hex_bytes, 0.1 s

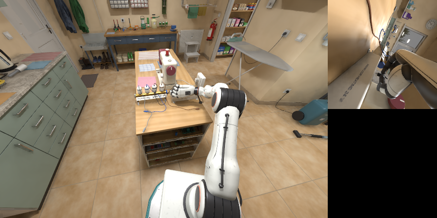R 94 598 786, -50 26 83, -86 -2 -51, 0, tips 24 52 154, 26 79 156, 9 63 92, -14 60 82, -31 59 74. Camera 686, 0 74 68, 100 0 0

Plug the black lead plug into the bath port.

800800800800800800FF0800800800800800800800800800800800800800800800
